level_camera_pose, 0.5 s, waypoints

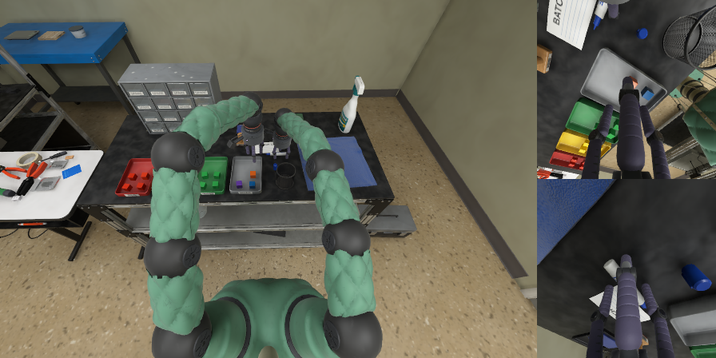R 61 776 695, 0 99 10, 2 10 -99, 54. L -60 657 588, 0 100 0, 88 0 -48, 50. Camera 789, 0 82 57, 100 0 0
R515694424500599510502510401054 L485664397500600500588500452050

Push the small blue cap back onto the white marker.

R515694424500599510502510401013
